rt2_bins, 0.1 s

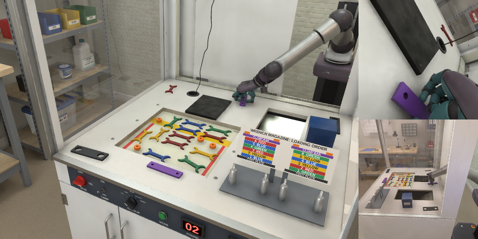R 527 -372 -1, -28 -9 -96, 22 -97 3, 15, tips 17 25 106, 17 66 107, 6 44 73, -10 40 65, -21 39 59. Base. Camera 1941 10 693, -77 -41 -49, -47 88 1

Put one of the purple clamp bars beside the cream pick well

0 128 128 135 128 128 128 255 128 126 129 127 131 129 128 128 127 128 128 128 128 128 128 128 128 128
